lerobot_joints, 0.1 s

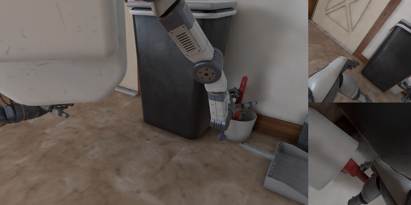R joints 3 43 -58 28 -75 -73 89, 287 -626 193, 18 -97 14, 98 19 5, 90, tips 14 -6 124, 24 99 126, 6 99 125, -10 40 66, -21 39 60. L joints -27 41 -23 95 -25 36 117, 265 83 221, -1 -96 -28, -100 4 -8, 96, tips 15 12 123, 21 -106 124, 4 -106 125, -13 -107 122, -28 -104 102. Torso joints 16. Camera -494 -109 587, 89 -14 -44, -16 -99 0
{"right_j1.pos": 2.8, "right_j2.pos": 42.8, "right_j3.pos": -57.9, "right_j4.pos": 27.7, "right_j5.pos": -75.4, "right_j6.pos": -72.9, "right_j7.pos": 89.4, "right_grip.pos": 93, "right_thumb_x.pos": 14.5, "right_thumb_y.pos": -5.6, "right_thumb_z.pos": 124.3, "right_index_x.pos": 23.5, "right_index_y.pos": 98.9, "right_index_z.pos": 125.7, "right_middle_x.pos": 5.8, "right_middle_y.pos": 99.3, "right_middle_z.pos": 125.4, "right_ring_x.pos": -9.6, "right_ring_y.pos": 39.9, "right_ring_z.pos": 66.0, "right_little_x.pos": -21.5, "right_little_y.pos": 38.7, "right_little_z.pos": 59.6, "left_j1.pos": -27.2, "left_j2.pos": 40.6, "left_j3.pos": -22.7, "left_j4.pos": 94.6, "left_j5.pos": -25.4, "left_j6.pos": 36.3, "left_j7.pos": 116.7, "left_grip.pos": 100, "left_thumb_x.pos": 15.0, "left_thumb_y.pos": 12.0, "left_thumb_z.pos": 123.1, "left_index_x.pos": 21.1, "left_index_y.pos": -105.6, "left_index_z.pos": 124.2, "left_middle_x.pos": 4.0, "left_middle_y.pos": -106.2, "left_middle_z.pos": 125.3, "left_ring_x.pos": -12.6, "left_ring_y.pos": -106.9, "left_ring_z.pos": 121.5, "left_little_x.pos": -28.1, "left_little_y.pos": -104.4, "left_little_z.pos": 102.2, "t1.pos": 16.3}

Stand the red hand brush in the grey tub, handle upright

{"right_j1.pos": -0.7, "right_j2.pos": 45.5, "right_j3.pos": -56.5, "right_j4.pos": 36.6, "right_j5.pos": -73.5, "right_j6.pos": -75.5, "right_j7.pos": 84.5, "right_grip.pos": 93, "right_thumb_x.pos": 14.6, "right_thumb_y.pos": -5.5, "right_thumb_z.pos": 124.3, "right_index_x.pos": 23.8, "right_index_y.pos": 99.4, "right_index_z.pos": 125.7, "right_middle_x.pos": 5.8, "right_middle_y.pos": 99.6, "right_middle_z.pos": 125.3, "right_ring_x.pos": -9.6, "right_ring_y.pos": 39.8, "right_ring_z.pos": 66.0, "right_little_x.pos": -21.3, "right_little_y.pos": 38.7, "right_little_z.pos": 59.6, "left_j1.pos": -27.2, "left_j2.pos": 40.6, "left_j3.pos": -22.7, "left_j4.pos": 94.5, "left_j5.pos": -25.4, "left_j6.pos": 36.3, "left_j7.pos": 116.7, "left_grip.pos": 100, "left_thumb_x.pos": 15.0, "left_thumb_y.pos": 11.9, "left_thumb_z.pos": 123.1, "left_index_x.pos": 21.1, "left_index_y.pos": -105.6, "left_index_z.pos": 124.2, "left_middle_x.pos": 4.0, "left_middle_y.pos": -106.2, "left_middle_z.pos": 125.3, "left_ring_x.pos": -12.6, "left_ring_y.pos": -106.9, "left_ring_z.pos": 121.5, "left_little_x.pos": -28.1, "left_little_y.pos": -104.4, "left_little_z.pos": 102.2, "t1.pos": 16.4}
